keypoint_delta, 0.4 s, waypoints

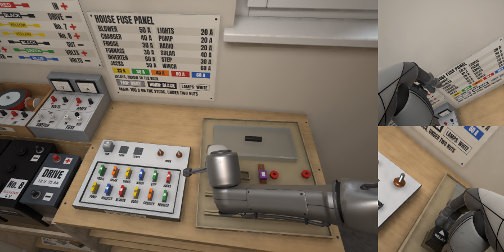R 58 667 376, 0 100 0, 8 0 100, 44, tips 14 21 134, 25 81 135, 7 80 135, -11 44 71. L -246 92 437, 0 100 0, -2 0 -100, 104, tips 9 10 133, 25 -112 135, 7 -113 135, -11 -113 131. Base. Camera 711, -2 76 65, 100 3 0

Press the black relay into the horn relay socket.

R498501501500500496500500505t500500500i500500500m500500501r500500500 L500500500 B500500500
